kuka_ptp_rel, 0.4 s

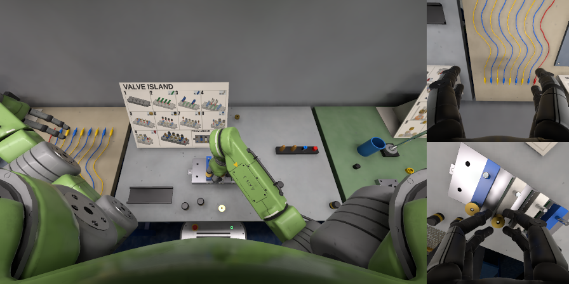R joints -35 -61 96 66 135 127 -130, 312 -31 88, -1 0 -100, 51 -86 0, 17, tips 19 -16 147, 18 17 147, -18 16 147, -18 -16 146. L joints 50 14 81 21 68 -157 -72, 402 576 252, 0 0 -100, 0 100 0, 126, tips 18 74 147, 18 -74 147, -18 -74 147, -18 74 147. Torso joints 777. Base. Head 0 62. Camera 96 2 755, 47 0 -88, 0 -100 0

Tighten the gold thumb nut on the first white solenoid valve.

R: PTP_REL {A1 -0.01, A2 -0.14, A3 -0.30, A4 0.01, A5 0.72, A6 -1.36, A7 -22.06}
